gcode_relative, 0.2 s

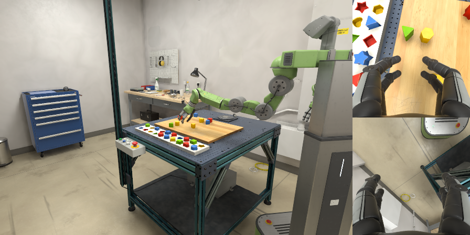R 451 -364 90, 0 0 -100, 0 100 0, 126, tips 18 -74 147, 18 74 147, -18 74 147, -18 -74 147. L 551 677 100, 36 35 -86, 69 -72 0, 45, tips 18 31 146, 18 -30 146, -18 -31 146, -18 30 146. Base. Camera -969 904 523, 96 -11 -25, -11 -99 -1

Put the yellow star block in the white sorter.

T1 G91 G1 X0.2 Y-0.3 Z-0.3
T2 G91 G1 X44.5 Y-40.6 Z0.6 A0.2 B0.3 C-6.0 S45.0
